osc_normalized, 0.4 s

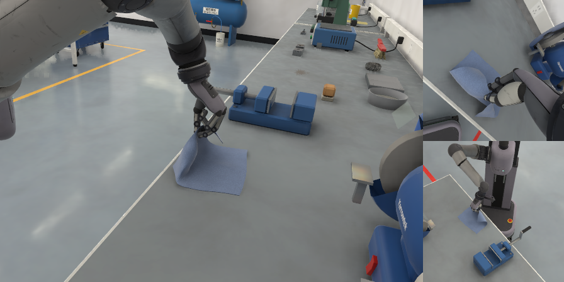R 472 -104 879, -19 19 -96, 69 -67 -27, 0, tips 12 32 105, 21 41 105, 4 41 106, -8 36 47. Camera 161 -702 1197, 44 78 -45, 89 -45 8

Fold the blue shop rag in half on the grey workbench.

[-0.059, 0.024, -0.003, 0.047, 0.058, -0.048, 1.00, 0.000, 0.000, 0.000, 0.000, 0.000, 0.000, 0.000, 0.000, 0.000, 0.000, 0.000, 0.000]
